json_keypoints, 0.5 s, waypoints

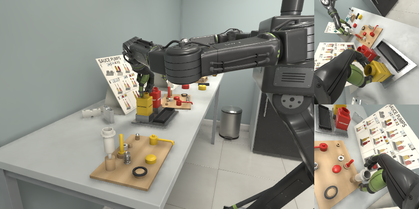R 530 -372 124, 0 0 -100, 71 70 0, 55, tips 15 12 125, 24 82 125, 7 82 125, -10 40 66, -22 39 59. L 544 48 134, 18 -4 -98, 18 98 -1, 32, tips 15 -24 124, 24 -71 125, 6 -70 125, -10 -42 56, -22 -42 51. Base. Camera 232 896 372, 27 -91 -31, -96 -29 0
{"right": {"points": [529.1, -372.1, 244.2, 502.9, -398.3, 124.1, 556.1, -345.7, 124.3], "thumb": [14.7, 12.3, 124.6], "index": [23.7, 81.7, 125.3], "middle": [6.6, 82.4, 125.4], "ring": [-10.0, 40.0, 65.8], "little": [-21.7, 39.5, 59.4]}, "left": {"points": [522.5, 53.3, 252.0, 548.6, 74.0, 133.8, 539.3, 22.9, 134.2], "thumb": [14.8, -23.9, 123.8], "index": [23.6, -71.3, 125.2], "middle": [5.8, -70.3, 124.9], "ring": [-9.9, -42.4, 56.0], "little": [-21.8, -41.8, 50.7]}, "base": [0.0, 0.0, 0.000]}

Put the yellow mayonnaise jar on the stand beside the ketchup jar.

{"right": {"points": [529.6, -371.7, 245.1, 509.4, -392.0, 125.0, 550.6, -351.2, 125.2], "thumb": [15.4, 20.4, 124.1], "index": [23.7, 72.2, 125.3], "middle": [6.6, 72.9, 125.1], "ring": [-10.0, 40.0, 66.8], "little": [-20.7, 39.5, 59.5]}, "left": {"points": [522.5, 53.3, 251.5, 549.5, 78.8, 133.3, 538.5, 18.1, 133.8], "thumb": [14.9, -17.6, 124.1], "index": [23.0, -77.3, 125.1], "middle": [6.0, -76.3, 125.0], "ring": [-10.1, -42.5, 55.9], "little": [-21.3, -41.4, 51.0]}, "base": [0.0, 0.1, 0.000]}
